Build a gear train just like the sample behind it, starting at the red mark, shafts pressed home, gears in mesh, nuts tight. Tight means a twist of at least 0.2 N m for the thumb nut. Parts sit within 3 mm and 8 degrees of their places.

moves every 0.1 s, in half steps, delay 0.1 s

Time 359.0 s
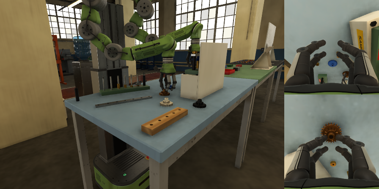C516 R539557479500600500458500591020t518482647i518518647m482518647r482482646e462502482 L596529539500600500539500408030t518523647i518477647m482477647r482523647e521484551

R497502500
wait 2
Ri500498500m500497500r500502500
Ri500496500m500495500r500505500
hold
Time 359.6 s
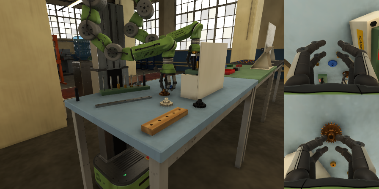C516 R539557479500600500458500591019t518482647i518517646m482516647r482483646e462502482 L596530539500600500539501408030t518523647i518477647m482477647r482523647e521484551

Ri500496500m500495500r500505500
Ri500496500m500495500r500505500
Rt500505498i500495498m500494498r500505498
Rt500514494i500482492m500483491r500517491
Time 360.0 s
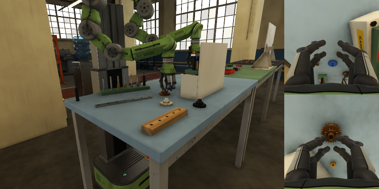C516 R539557479500600500459500591015t518483646i518514646m482509646r482490646e462502482 L596529539500600500539500408030t518523647i518477647m482477647r482523647e521484551

Rt500520491i500474486m500476486r500524486
Rt500517493i500476488m500480489r500520489
Rt500515494i500478490m500484492r500517492
Rt500508498i500486495m500492497r500508497
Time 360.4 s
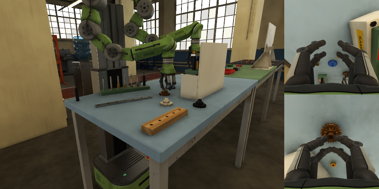C516 R539557479500600500459500591007t518487645i518511645m482505643r482495643e462502482 L596530539500600500539501408030t518523647i518477647m482477647r482523647e521484551

hold
Rt500505498i500491496m500488495r500512495
R496498499t500509496i500488494m500484492r500516492
Rt500496503i500507504m500504503r500496503
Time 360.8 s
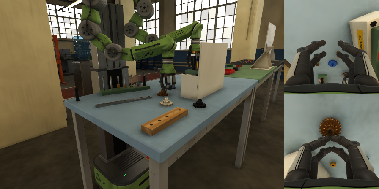C516 R539557479500600500458500591000t518492644i518503642m482506644r482495644e462502482 L596529539500600500539500408030t518523647i518477647m482477647r482523647e521484551

Rt500497502i500504503m500500501r500500501
Rt500507497i500491496m500487494r500513494
Rt500499501i500503502m500501501r500499501
Rt500505498i500493497m500492496r500508496
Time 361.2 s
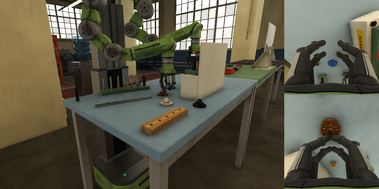C516 R539557479500600500458500591000t518491645i518505644m482507646r482493645e462502482 L596529539500600500539500408030t518523647i518477647m482477647r482523647e521484551

R497496500t500498502i500506503m500504502r500496502
R498492499m500503501
R498492499t500492501i500511502m500510501r500490501
R497494500t500491501i500511501m500511501r500489501
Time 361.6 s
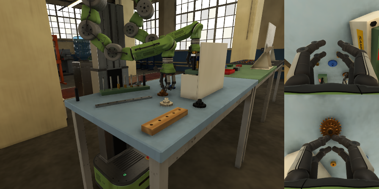C516 R539556478500600500458500591005t518489646i518510646m482510646r482490646e462502482 L596529539500600500539500408030t518523647i518477647m482477647r482523647e521484551

Ri500509500m500509500r500491500
hold
hold
hold
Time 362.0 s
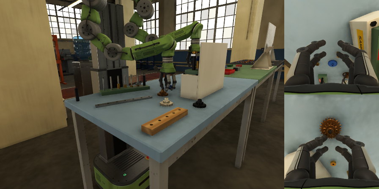C516 R539556479500600500458500591021t518481647i518519646m482519646r482481647e462502482 L596529539500600500539500408030t518523647i518477647m482477647r482523647e521484551

R494500498
R489500495
R486498492
R484498491
R488500493
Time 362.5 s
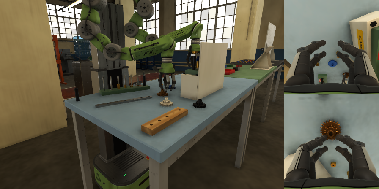C516 R537555477500600500458500591021t518481647i518519646m482519646r482481647e460502482 L596529539500600500539500408030t518523647i518477647m482477647r482523647e521484551

R492500497
hold
hold
hold
R497496500
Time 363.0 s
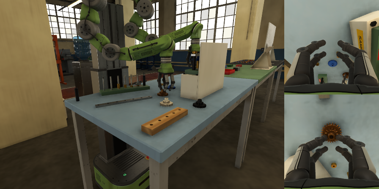C516 R536556477500600500458500591021t518481647i518519646m482519646r482481647e459502481 L596530539500600500539500408030t518523647i518477647m482477647r482523647e521484551

R497492500
R497488500
R497488500
R497492500
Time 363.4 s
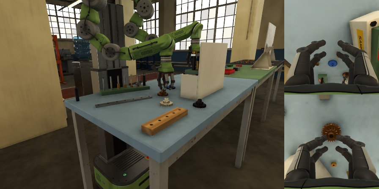C516 R536554477500600500458500591021t518481647i518519646m482519646r482481647e459501481 L596529539500600500539500408030t518523647i518477647m482477647r482523647e521484551

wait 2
Rt500499500i500501500m500501500r500499500
Rt500492503i500508503m500508503r500492503
Rt500475505i500526505m500526505r500474505
Rt500458503i500543503m500543503r500457503
